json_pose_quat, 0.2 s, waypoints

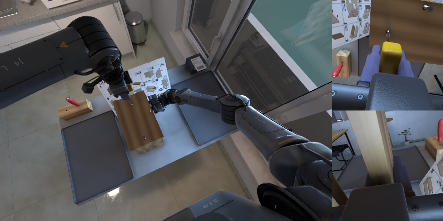R 505 11 221, 0 100 1, 100 0 0, 20. L 506 28 445, 0 0 -100, -100 4 0, 26. Base. Camera 209 -21 963, 30 -13 -94, -40 -92 0
{"right": {"position": [0.505, 0.011, 0.221], "rotation": [0.503, -0.498, -0.499, -0.500], "gripper": 0.020}, "left": {"position": [0.506, 0.028, 0.445], "rotation": [0.001, -0.694, 0.720, -0.001], "gripper": 0.026}, "base": [0.000, 0.000, 0.000]}

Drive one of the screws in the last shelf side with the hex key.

{"right": {"position": [0.505, 0.012, 0.221], "rotation": [0.503, -0.499, -0.501, -0.497], "gripper": 0.000}, "left": {"rotation": [0.002, -0.841, 0.541, -0.001], "gripper": 0.000}}
